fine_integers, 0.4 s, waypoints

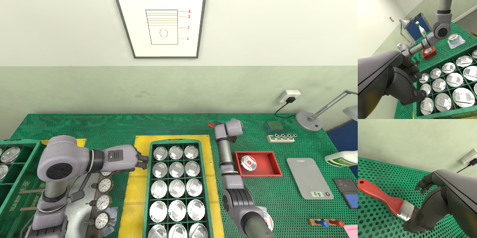R 621 -326 69, 0 0 -100, 79 -61 0, 76, tips 15 1 124, 25 92 126, 5 92 125, -11 40 66, -27 38 60. L 330 150 333, 5 -17 -98, -26 95 -18, 28, tips 15 -26 125, 22 -69 125, 5 -68 125, -11 -40 66, -27 -38 59. Base. Head 0 58. Camera 229 0 829, 53 0 -85, 0 -100 0
62083,-32578,6926,28152,13837,27,7606,1516,125,12416,2464,9227,12553,500,9235,12537,-1131,4015,6619,-2706,3769,5955,33033,15023,33316,-4097,30764,-2709,2789,1490,-2561,12460,2242,-6868,12504,500,-6831,12542,-1128,-3985,6612,-2704,-3758,5919,0,0,0,-15,10130

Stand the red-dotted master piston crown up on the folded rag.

61948,-32852,1571,28142,13843,33,7593,1469,173,12451,2462,9187,12607,500,9171,12537,-1131,4015,6698,-2708,3769,5947,33024,15032,33319,-4097,30765,-2708,2774,1530,-2598,12431,2259,-6871,12502,500,-6826,12545,-1144,-4002,6536,-2717,-3772,5903,-5,-5,0,13,10123
